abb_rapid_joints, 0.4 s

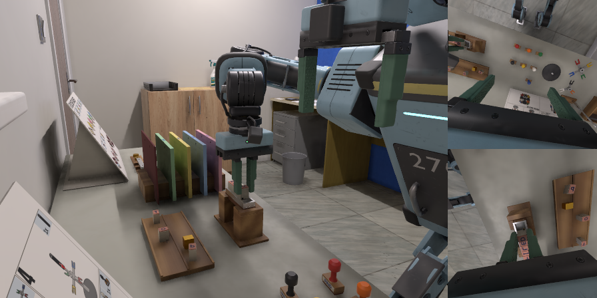R joints -30 119 64 129 99 -80 159, 408 -270 112, 0 0 -100, 100 -9 0, 19. L joints 141 9 -72 91 -71 110 -92, 432 -6 313, 0 0 -100, 0 100 0, 110. Torso joints 311. Base. Camera 735 265 365, -45 -86 -26, -89 46 -1
T_ROB_R: MoveAbsJ [-29.7,118.8,63.8,129.0,98.7,-80.5,159.1], vmax, fine, tool0;
T_ROB_R: g_MoveTo 19.1;
T_ROB_L: MoveAbsJ [141.3,9.3,-71.7,90.9,-70.7,110.0,-92.0], vmax, fine, tool0;
T_ROB_L: g_MoveTo 110.0;
Set_torso [311.3];
Set_base [0.0,0.0,0.0];

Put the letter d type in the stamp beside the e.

T_ROB_R: MoveAbsJ [-30.4,118.9,63.1,129.1,97.7,-79.7,159.2], vmax, fine, tool0;
T_ROB_R: g_MoveTo 0.0;
T_ROB_L: MoveAbsJ [141.2,9.2,-71.7,90.7,-70.8,110.0,-92.2], vmax, fine, tool0;
Set_base [0.0,-0.3,0.0];
